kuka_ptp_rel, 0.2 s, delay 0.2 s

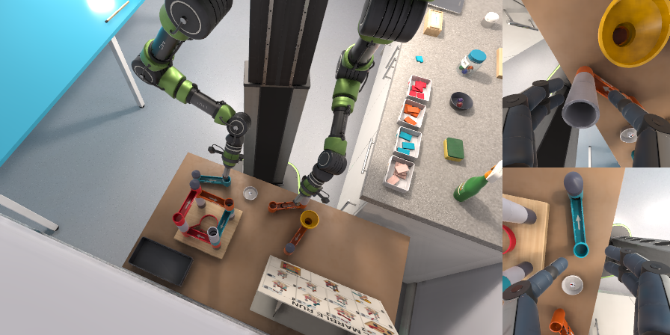R joints -64 -42 119 -40 -76 -106, 178 -183 945, -7 -20 -98, -99 9 5, 49, tips 0 -34 145, 12 33 147, -12 32 146. L joints -12 -32 107 32 -49 125, 276 137 901, -1 2 -100, 62 -78 -2, 59, tips 0 38 146, 12 -38 147, -12 -37 146. Torso joints 843. Base. Camera 736 -95 2065, -45 1 -89, -3 100 3

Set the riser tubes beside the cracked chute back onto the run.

R: GRIP(49.0)
L: PTP_REL {A1 0.15, A2 -0.04, A3 0.01, A4 0.10, A5 -0.05, A6 -0.20}
L: GRIP(59.2)
